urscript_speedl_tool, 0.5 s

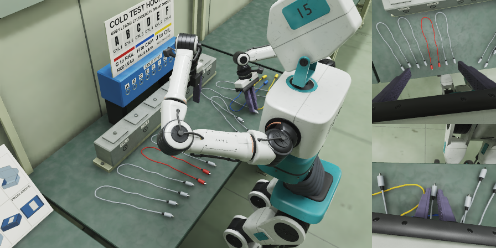R 345 1081 1287, 32 90 -28, -67 0 -74, 19. L 11 790 931, 0 100 0, 56 0 83, 128. Base. Camera 1103, 1 68 73, 100 -1 0

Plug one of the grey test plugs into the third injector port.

speedl(in_tool([0.000, 0.000, 0.011, 0.00, 0.00, 0.00]), a=5) # right
rq_move(255) # right
speedl(in_tool([0.000, 0.000, 0.000, 0.00, 0.00, 0.00]), a=5) # left
rq_move(0) # left
set_base([0.000, 0.000, 0.000])
